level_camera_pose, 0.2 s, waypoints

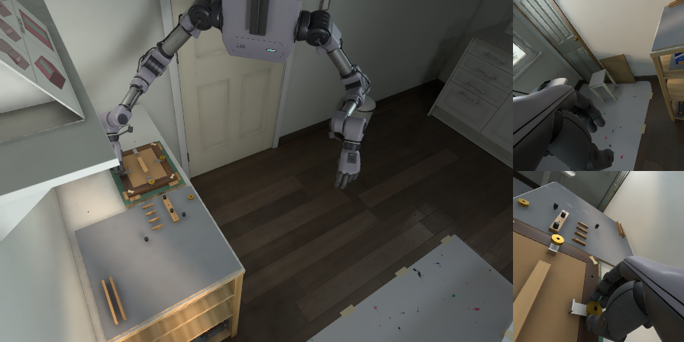R -512 1079 956, 1 100 -2, 22 -2 -97, 18, tips 14 30 124, 22 63 125, 5 62 125, -11 40 59, -27 38 55. L 403 940 840, -1 100 0, 14 1 99, 34, tips 15 -23 124, 23 -71 125, 5 -71 125, -11 -40 66, -27 -38 60. Base. Camera 1142, 6 73 68, 100 -8 0
R372770489501600498522498403018t500500500i500500500m500500500r500500500l500500500 L601735460499600500514501599034t500500500i500500500m500500500r500500500l500500500 B500500500

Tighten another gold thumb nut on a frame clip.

R372770489500600497488497401003t502510497i499493498m500496499r500501498l500501498 Lm500500499l500500499
